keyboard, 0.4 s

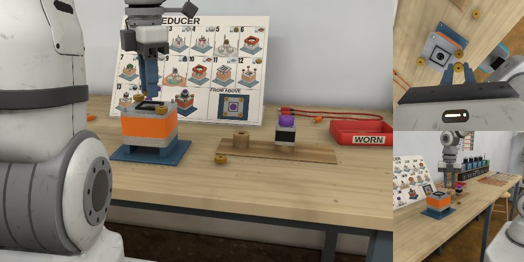R -93 179 710, 1 100 0, 43 0 -90, 24. Base. Camera 334, 0 35 94, 100 1 0

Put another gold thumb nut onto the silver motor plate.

> a24 f2 w11 q16 x4
